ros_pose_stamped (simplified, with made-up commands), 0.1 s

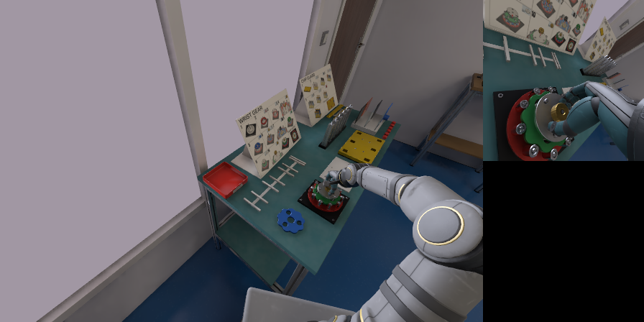R 564 -68 885, -3 0 -100, 100 5 -3, 35, tips 13 16 104, 18 64 105, 4 63 105. Base. Camera 20 176 1483, 72 15 -68, 20 -98 0
pose: {position: {x: 0.5638, y: -0.0685, z: 0.8846}, orientation: {x: -0.689, y: -0.725, z: 0.010, w: 0.008}}
gripper: {position: 0.0353}
thumb: {thumb_x: 0.0132, thumb_y: 0.0155, thumb_z: 0.1045}
index: {index_x: 0.0183, index_y: 0.0638, index_z: 0.1046}
middle: {middle_x: 0.0035, middle_y: 0.0629, middle_z: 0.1048}
base: {forward: 0.0000, left: 0.0000, turn_left: 0.000}

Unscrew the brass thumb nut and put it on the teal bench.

pose: {position: {x: 0.5645, y: -0.0718, z: 0.8895}, orientation: {x: -0.853, y: -0.522, z: 0.003, w: 0.002}}
gripper: {position: 0.0361}
thumb: {thumb_x: 0.0133, thumb_y: 0.0154, thumb_z: 0.1045}
index: {index_x: 0.0182, index_y: 0.0644, index_z: 0.1048}
middle: {middle_x: 0.0033, middle_y: 0.0638, middle_z: 0.1055}
base: {forward: -0.0001, left: -0.0001, turn_left: 0.000}
